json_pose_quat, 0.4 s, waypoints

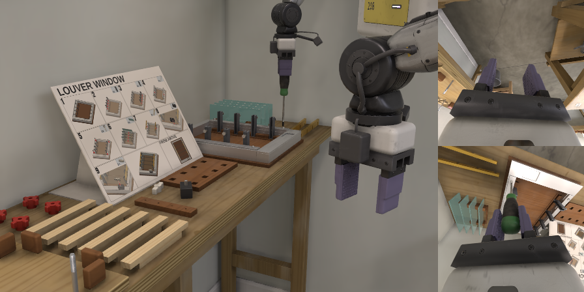R 157 -558 234, -1 0 -100, 12 99 0, 29. L 266 401 200, 0 1 -100, -57 82 0, 52. Base. Camera 527 1003 453, -10 -95 -28, -99 10 0
{"right": {"position": [0.157, -0.558, 0.234], "rotation": [0.003, -0.061, -0.998, 0.002], "gripper": 0.029}, "left": {"position": [0.266, 0.401, 0.200], "rotation": [0.002, -0.301, 0.953, 0.003], "gripper": 0.052}, "base": [0.000, 0.000, 0.000]}

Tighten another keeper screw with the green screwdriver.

{"right": {"position": [0.157, -0.559, 0.235], "rotation": [0.000, 0.358, -0.934, -0.002], "gripper": 0.000}}
